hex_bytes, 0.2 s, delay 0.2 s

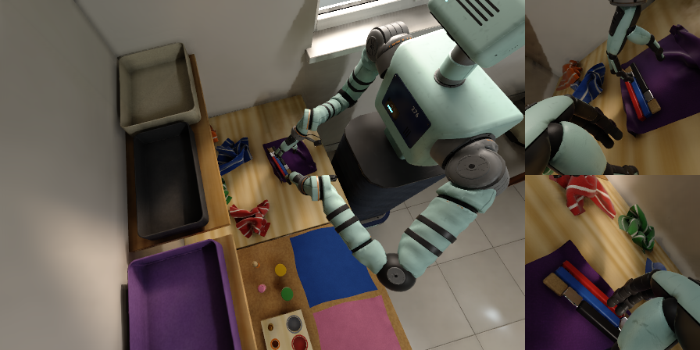R 45 914 490, -1 100 0, -92 -1 -39, 56, tips 13 5 104, 18 73 105, 3 73 105. L 72 857 325, 0 100 0, 69 0 -72, 30, tips 13 -18 105, 18 -60 106, 3 -61 105. Base. Camera 955, -6 92 40, 100 7 0

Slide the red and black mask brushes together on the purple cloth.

7E28BA8408007FB78C4DD800800800800800800800800800800800800800800800A06800800800800800800800800800800800800
